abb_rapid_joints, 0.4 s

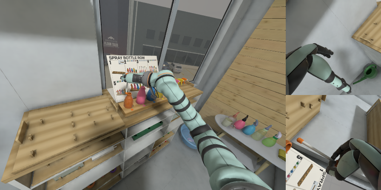R joints 54 57 -2 116 75 -63 -40, 636 -229 215, 95 -9 -31, 14 98 14, 0, tips 14 30 90, 16 45 92, 5 37 57. L joints 34 112 34 103 150 -122 74, 410 372 336, 0 0 -100, -100 0 0, 81, tips 13 10 103, 18 -89 104, 3 -90 105. Torso joints 131. Base. Head -31 19. Camera 226 -48 415, 68 -49 -55, -50 -85 15
T_ROB_R: MoveAbsJ [53.6,56.6,-2.2,115.6,75.1,-62.7,-39.6], vmax, fine, tool0;
T_ROB_R: g_MoveTo 0.0;
T_ROB_R: Set_thumb [14.5,30.2,90.0];
T_ROB_R: Set_index [15.7,44.8,91.9];
T_ROB_R: Set_middle [5.3,36.6,56.6];
T_ROB_L: MoveAbsJ [34.1,112.0,34.0,103.3,149.7,-122.5,74.2], vmax, fine, tool0;
T_ROB_L: g_MoveTo 80.6;
T_ROB_L: Set_thumb [12.7,10.4,103.3];
T_ROB_L: Set_index [17.8,-89.1,104.3];
T_ROB_L: Set_middle [3.4,-89.5,105.2];
Set_torso [130.6];
Set_base [0.0,0.0,0.0];
Set_head [-31.4,19.3];

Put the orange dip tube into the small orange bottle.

T_ROB_R: MoveAbsJ [51.6,59.6,0.0,113.1,82.7,-58.5,-54.0], vmax, fine, tool0;
T_ROB_R: g_MoveTo 0.4;
T_ROB_R: Set_thumb [15.4,33.0,89.0];
T_ROB_R: Set_index [16.2,42.6,90.6];
T_ROB_R: Set_middle [5.4,37.5,55.6];
Set_base [-0.1,0.0,0.0];
